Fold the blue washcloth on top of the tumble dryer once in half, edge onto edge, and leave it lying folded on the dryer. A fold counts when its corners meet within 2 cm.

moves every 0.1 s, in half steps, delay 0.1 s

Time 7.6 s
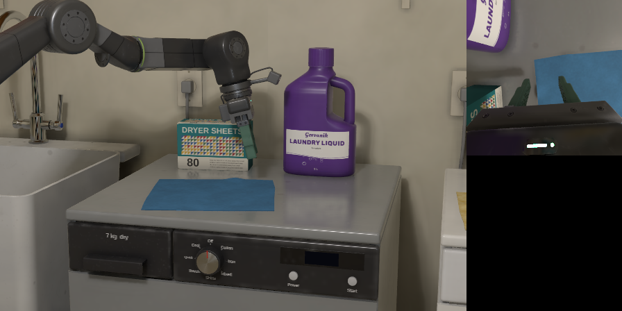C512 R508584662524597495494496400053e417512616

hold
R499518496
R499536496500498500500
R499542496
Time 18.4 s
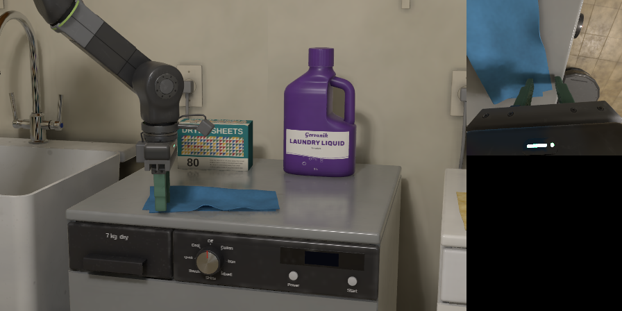C512 R464597604500600505495505400040e403470584

R497506500
R498500501500500500489
R498498501494500499500
R500498503490500500486
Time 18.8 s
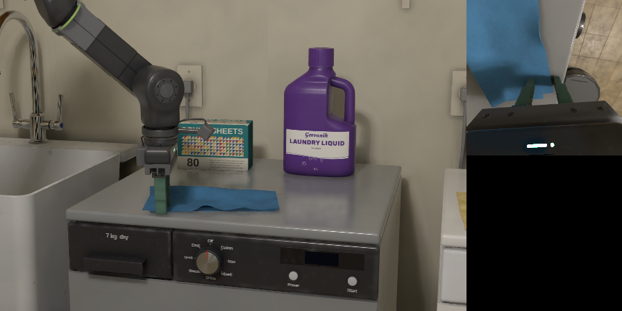C512 R464598605500600505495505400029e404471585

R498496504491500501500
R498496504496500501493
R498496504
R498496504502500499494
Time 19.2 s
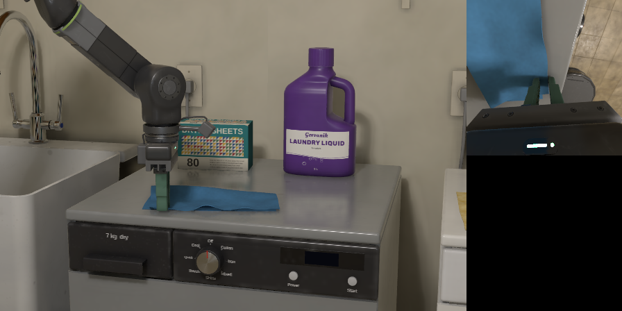C512 R464598606500600500495500400017e403471587

R499496506
R499498506500500500497
R499498506
R498500504
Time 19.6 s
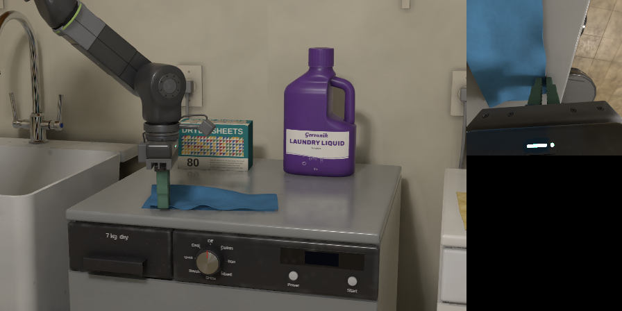C512 R464597607500600500496500400008e403471587

R498500504
R497500507
R497500507
R498500504
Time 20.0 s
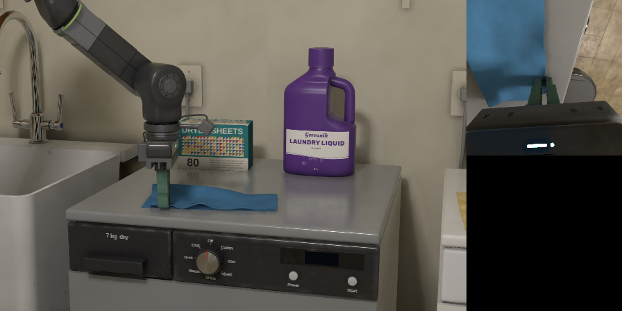C512 R464597608500600500496500400008e403472588

hold
hold
R498492501507500500500
R497486502516500498500
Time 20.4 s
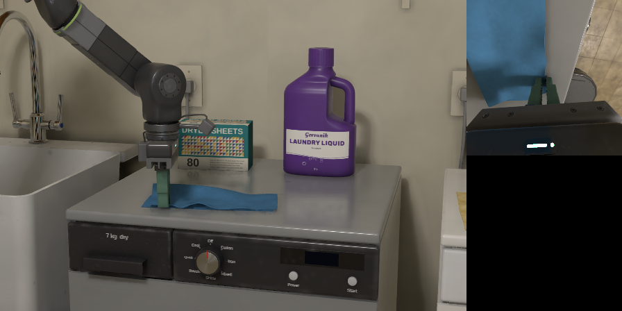C512 R464597609500600500496500400008e403472588

R495480503520500498495
R492478503522500499500
R494484502514500500500
R497492500
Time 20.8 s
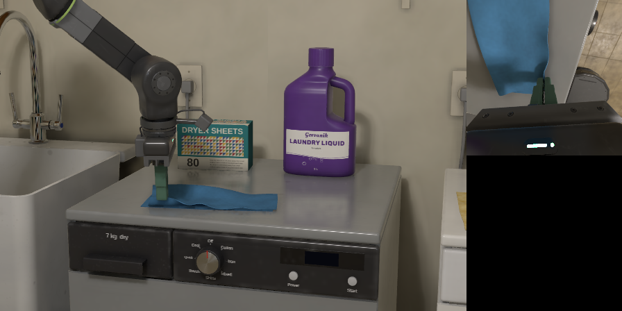C512 R463593610501599515495515401002e401468584

hold
hold
hold
hold
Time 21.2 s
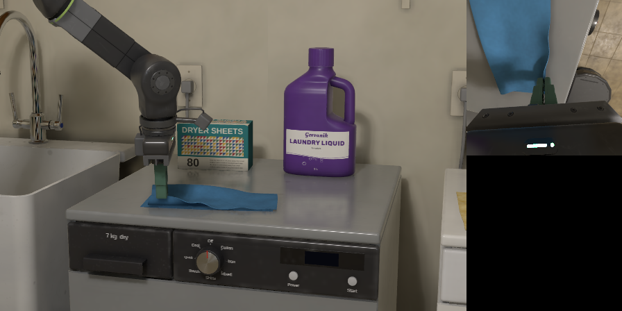C512 R463593610501599516496516401002e401468583

R493488507510500500500
R486476518519500499500
R482470520526500499500
R484474522529500499500
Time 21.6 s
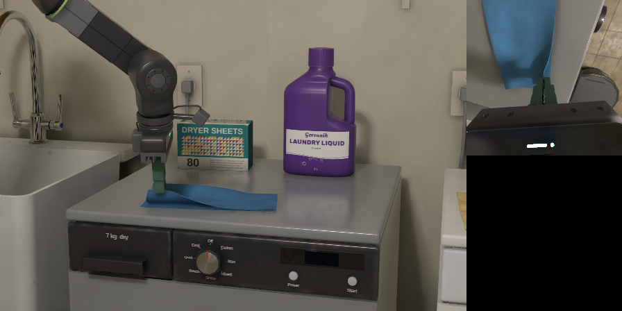C512 R461590613502597524496525403002e399466581

R487484517529500499500
R489496513526500499500
R492508503522500499500
R492520496517500500500
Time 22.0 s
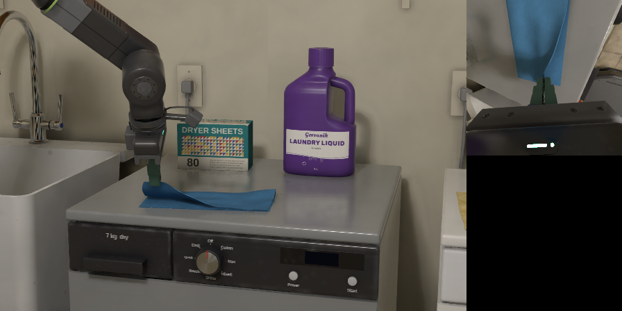C512 R459588616503590543496543410002e398464577

R495528489512500499500
R497530485507500500500
R498524484
R500518486
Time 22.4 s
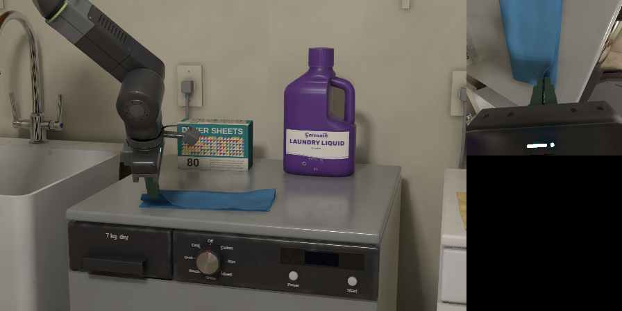C512 R459594614503587550496550414002e402466575

R499508491
hold
hold
R498502497486500500512
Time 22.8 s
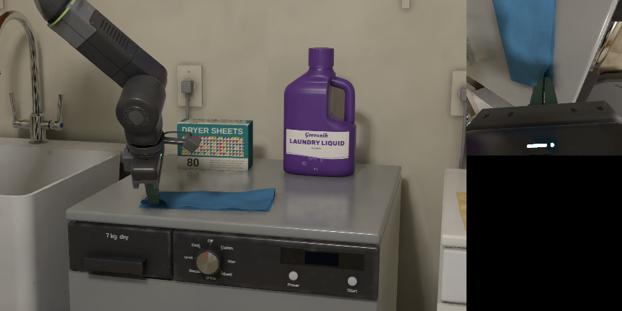C512 R459595613503586550496551414002e404467574

R497502495471500501526
R497498495467500502500
R498498494467500502528
R497500490464500501500
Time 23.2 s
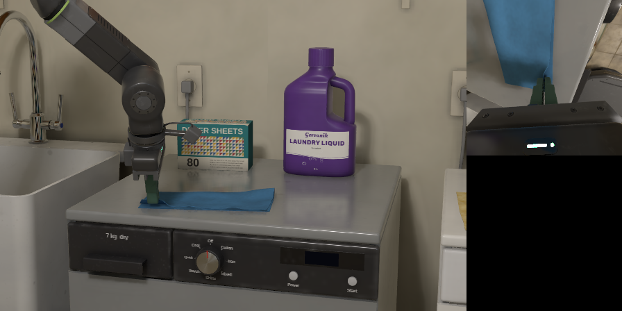C512 R458595612501594534496534406008e402467578

R498496487466500500513
R499486488470500499500
R499478488476500500520
R498462494486500500500
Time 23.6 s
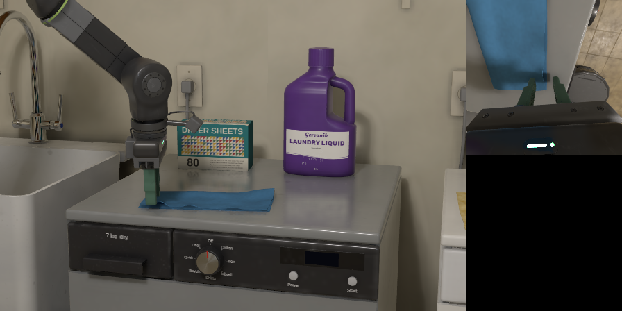C512 R459594610501599511496511401042e399467584

R502444499493500500519
R507420503494500499500
R513404508497500500520
R522402516497500500500
